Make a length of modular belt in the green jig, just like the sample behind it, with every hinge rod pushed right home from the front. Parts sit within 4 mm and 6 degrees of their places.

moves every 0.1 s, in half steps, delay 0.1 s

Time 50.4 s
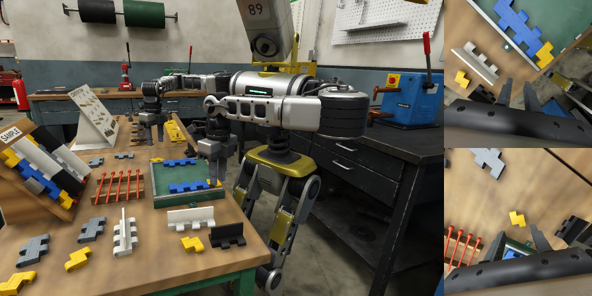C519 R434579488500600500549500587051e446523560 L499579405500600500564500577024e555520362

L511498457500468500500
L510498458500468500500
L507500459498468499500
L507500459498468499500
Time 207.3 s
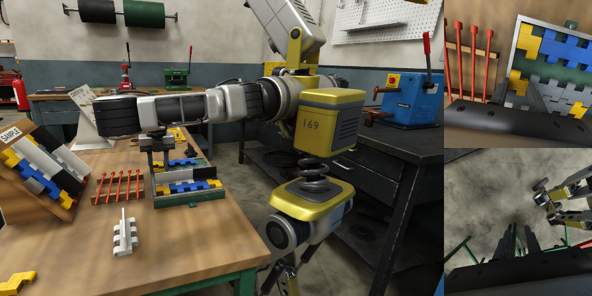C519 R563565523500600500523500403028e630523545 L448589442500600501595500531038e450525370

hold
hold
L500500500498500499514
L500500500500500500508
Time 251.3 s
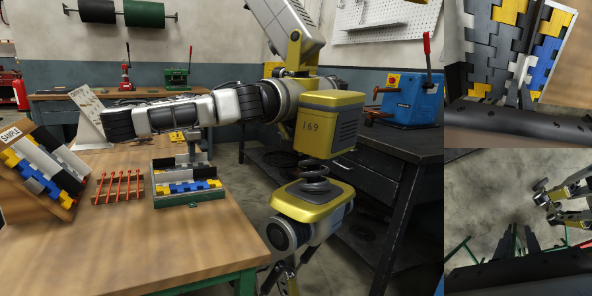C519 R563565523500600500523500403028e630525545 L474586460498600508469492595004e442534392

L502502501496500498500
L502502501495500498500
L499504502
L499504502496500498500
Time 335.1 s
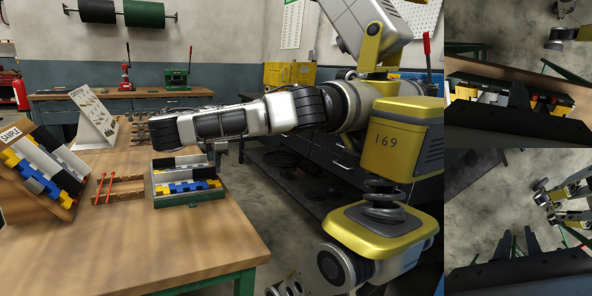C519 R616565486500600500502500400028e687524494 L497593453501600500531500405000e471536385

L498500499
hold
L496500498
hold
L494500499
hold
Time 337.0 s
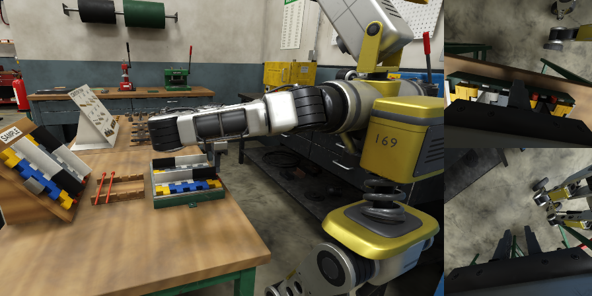C519 R616565486500600500502500400028e687524494 L497593453501600500531500405000e471536385

L508478501
L508460501
L503446499500498500500
L487436494500490500500
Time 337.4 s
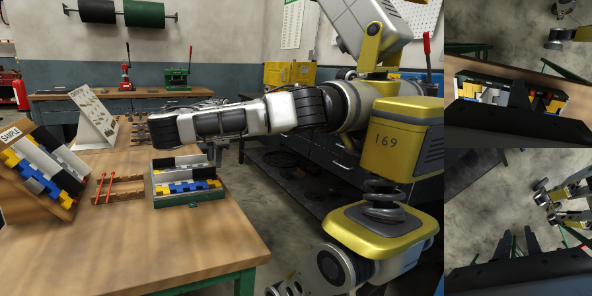C519 R616565486500600500502500400028e687524494 L498585453500600501531501405000e470534386

L467438485498482499500
L450464480498474499500
L440492477500468500500
L436502476500466500500
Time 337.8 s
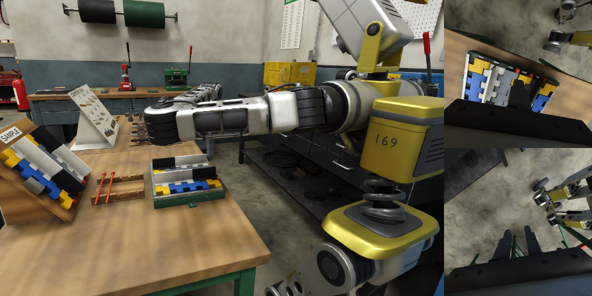C519 R616565486500600500502500400028e687524494 L490576449500600500546500411000e470531382

L434500477500466500500
L434500477500464500500
L434500477500464500500
L434500477500466500500
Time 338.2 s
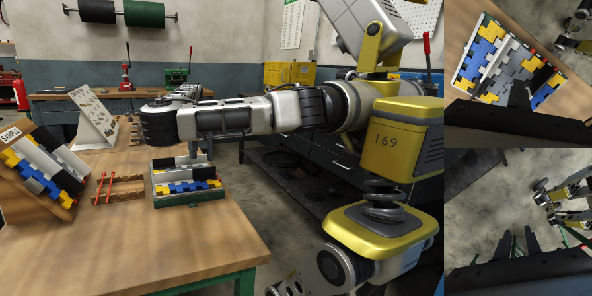C519 R616565486500600500502500400028e687524494 L473576443501600500570500429000e471528371

L435502479499466502518
L437502480499466502500
L437502480500466500500
L436502476500466500500
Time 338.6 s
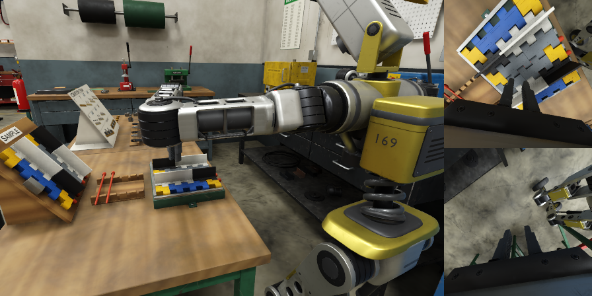C519 R616565486500600500502500400028e687524494 L461577439500600500585500447018e471527369

L435500473499466502500
L433498474499466502500
L432500476500464500500
L432502476500464500500
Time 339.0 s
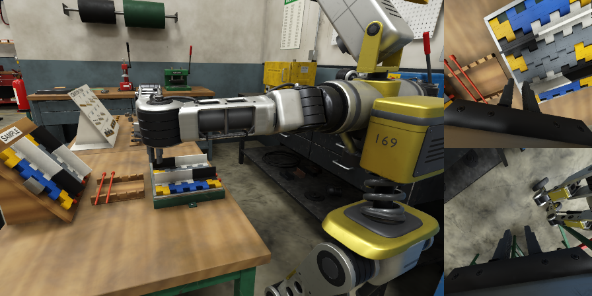C519 R616565486500600500502500400028e687524494 L446577434500600500596500472018e472526367

L435502475499466502500
L435500475499466502500
L433500474502466501500
L435500475502466501500
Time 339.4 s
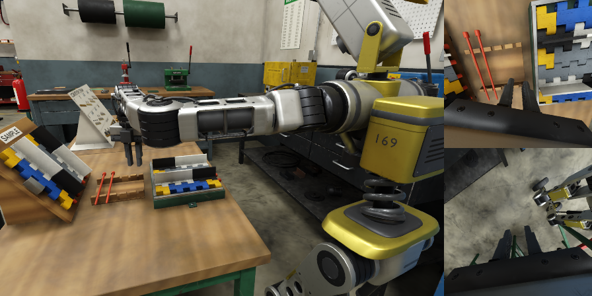C519 R616565486500600500502500400028e687524494 L429577427501600500600499502018e471527369

L436502476499466502500e495498522
L437512474499466502500
L439524475499468502500
L460542482500480500500
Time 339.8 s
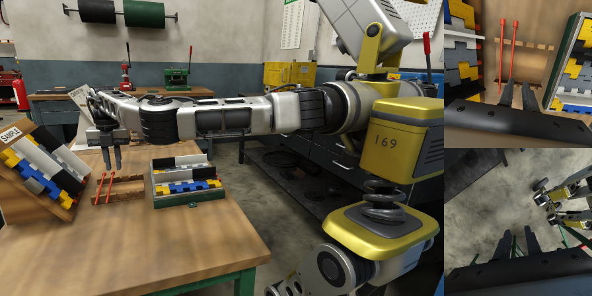C519 R616565486500600500502500400028e687524494 L415580422500600500596500528018e470528375

L482550492500492500500
L495542496
L501530498
L503522499
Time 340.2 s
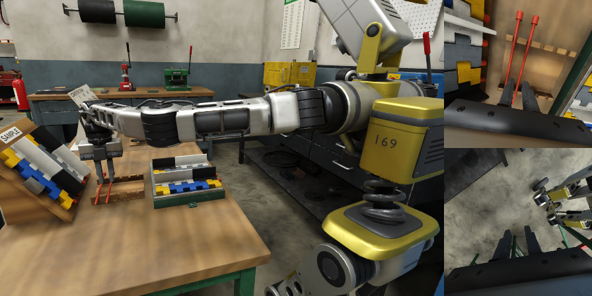C519 R616565486500600500502500400028e687524494 L413589420500600500595500531018e470531377

L502518501
L500512500
L500510500
L502508501
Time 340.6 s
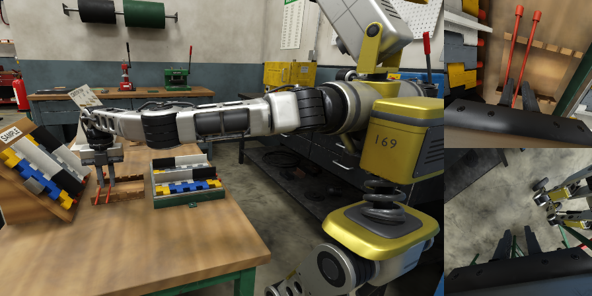C519 R616565486500600500502500400028e687524494 L413592420500600500595500531018e470531377

hold
hold
L500500500
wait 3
L500502500
L500506500
L501510498
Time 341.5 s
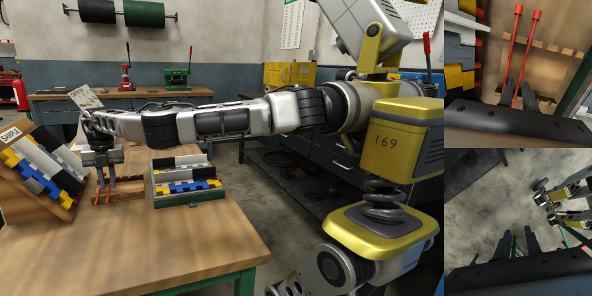C519 R616565486500600500502500400028e687524494 L413593420500600500595500531018e470532377

L501510498
L501510498
L501508498
hold
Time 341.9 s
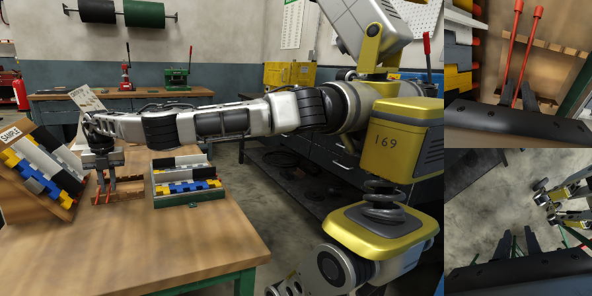C519 R616565486500600500502500400028e687524494 L413595420500600500595500531018e470532377

L500502500
hold
hold
hold
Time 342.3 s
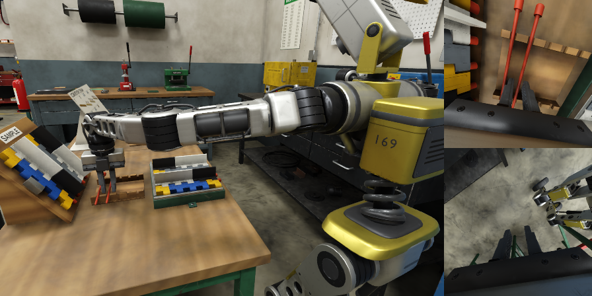C519 R616565486500600500502500400028e687524494 L413596420500600500595500531018e470532377

L502500501500500500482
hold
hold
hold
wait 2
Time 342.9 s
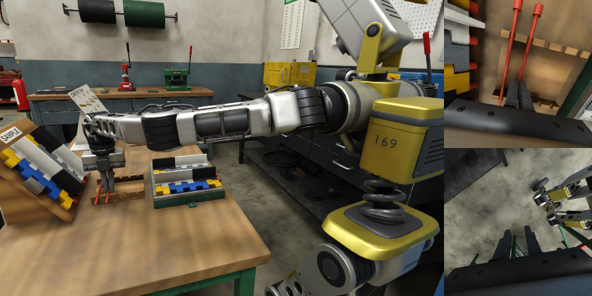C519 R616565486500600500502500400028e687524494 L414596420500600500595500531004e470532376

L498488499
L499474497
L500458500
L502444501
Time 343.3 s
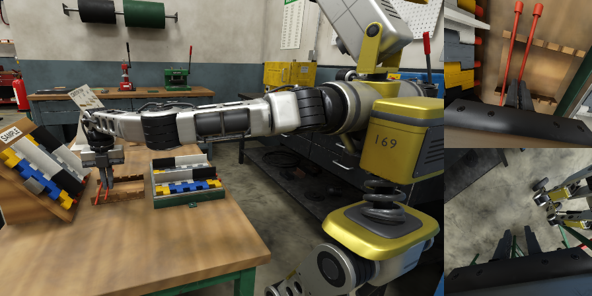C519 R616565486500600500502500400028e687524494 L413592420500600500595500531004e470532376

L513430506500506500500
L526426512500512500500
L547450521500520500500
L565480532500528500500
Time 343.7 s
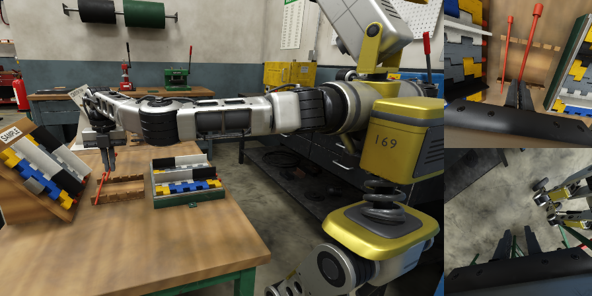C519 R616565486500600500502500400028e686524494 L419576423499600500598500522004e471527372

L574496536498532499500
L576500536499532497500
L574502536501532498500
L571502537501534498500
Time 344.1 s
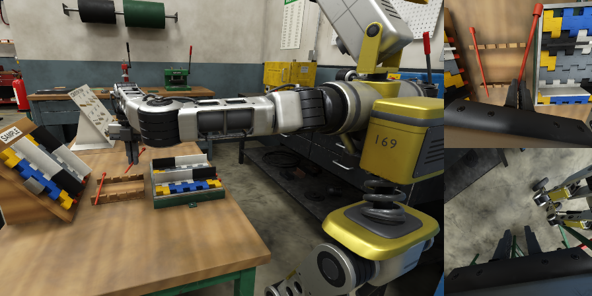C519 R616565486500600500502500400028e686524494 L434576430499600500600501501004e471527369

L569500536501534498500
L569500536501532498500e498496505
L569500536500532500500
L569498536500534500500
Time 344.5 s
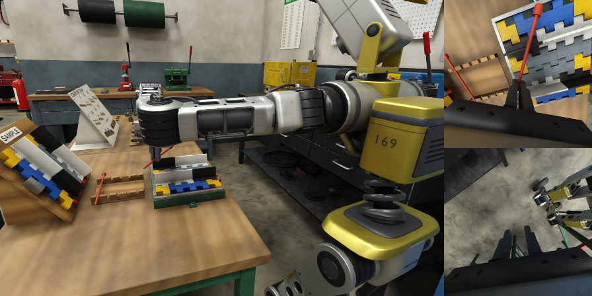C519 R616565486500600500502500400028e686524494 L449576437500600500597500475004e471527368

L570500534498534499500
L569500536501532498500
L569500536501532498500
L570498534500532500500
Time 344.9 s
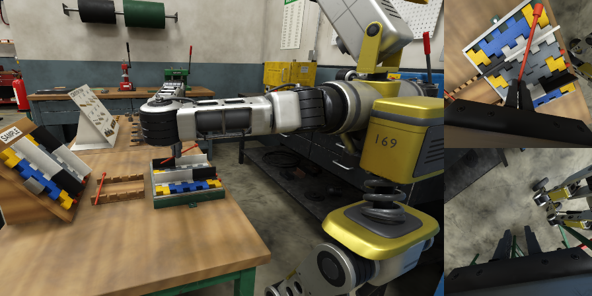C519 R616565486500600500502500400028e687524494 L467576446500600500586500449004e470529375

L571498532500532500500
L569498531500534500500
L568498533500534500500
L569498536501532498500
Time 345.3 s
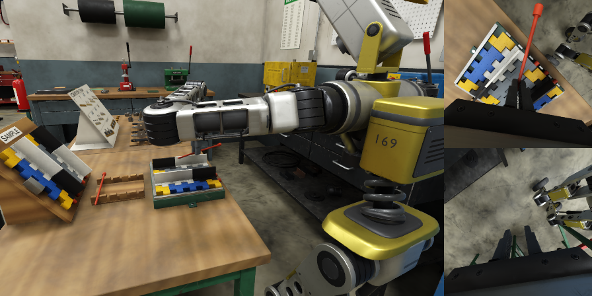C519 R616565486500600500502500400028e687524494 L481575452499600500572500431004e470530381

L573498537501532498500e503506556
L574500536500532500500
L574500536500532500500
L572504535498532499500
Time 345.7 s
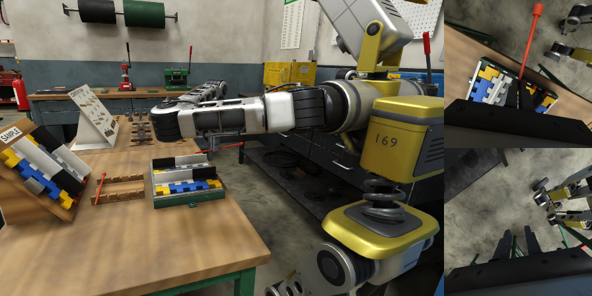C519 R616565486500600500502500400028e687524494 L497575460499600500553500415004e470532393

L564518533500532500500
L553534528500528500500
L532548517501518498500
L510554507
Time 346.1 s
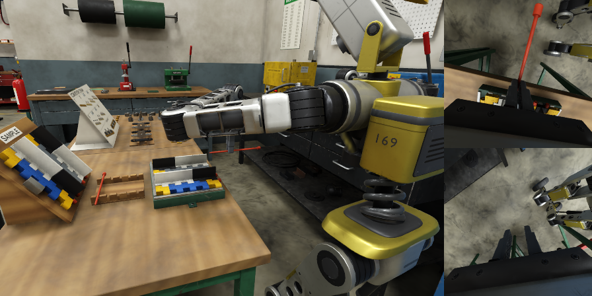C519 R616565486500600500502500400028e687524494 L510580467499600499532500405004e474536405

L500544500
L498530499
L498522499
L498516499
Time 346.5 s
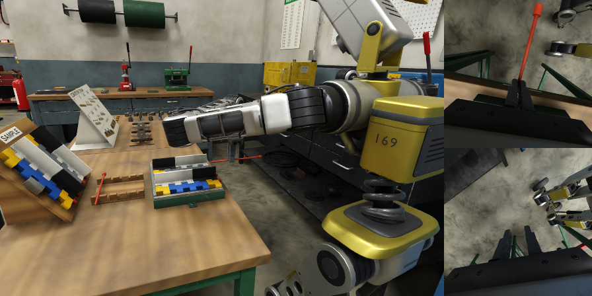C519 R616565486500600500502500400028e687524494 L510590467500600500531500405004e474541405

L500512500
L500510500
L500508500
L500504500
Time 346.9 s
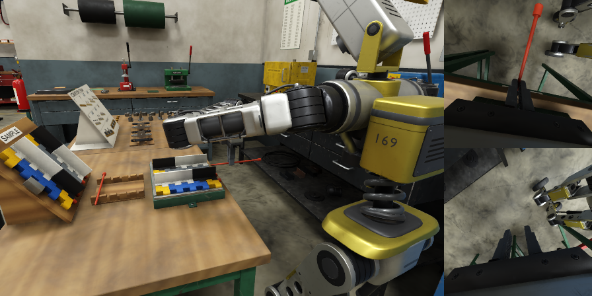C519 R616565486500600500502500400028e687524494 L510592467500600500531500405004e475542405

L502502501
hold
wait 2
L498498499
L496498498
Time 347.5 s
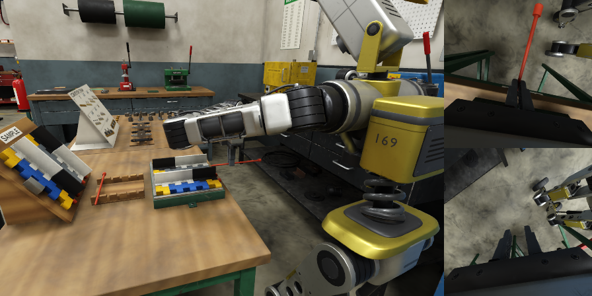C519 R616565486500600500502500400028e687524494 L511592467500600500531500405004e475542405

L494500499
L494500499500502500500
L492500499
L492500499
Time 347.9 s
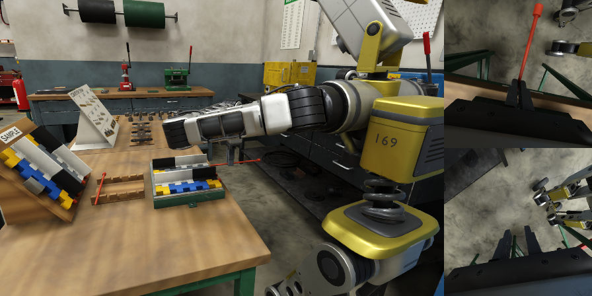C519 R616565486500600500502500400028e687524494 L509592467500600500531500405004e474541404

L494500499
L492500499
L493500497
L493500497
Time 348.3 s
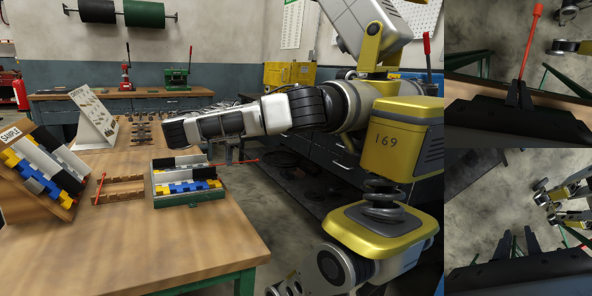C519 R616565486500600500502500400028e687524494 L507592467500600500531500405004e474541403

L495500498
hold
hold
hold
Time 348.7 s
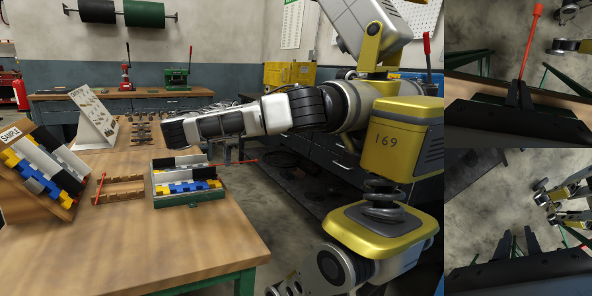C519 R616565486500600500502500400028e687524494 L507592466500600500531500405004e474541402

L496500498
L493500497
L489498495
L489500495
L488502497
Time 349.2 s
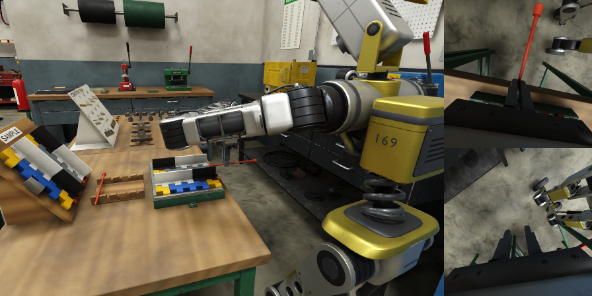C519 R616565486500600500502500400028e687524494 L505592466500600500531500405004e473541400

L487502499
L488500497
L491500496
L493500497
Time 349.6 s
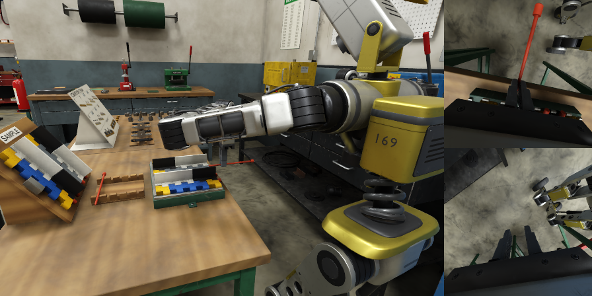C519 R616565486500600500502500400028e687524494 L502592465500600500531500405004e473540399

L492500499
L490500498
L489500495
L489500495
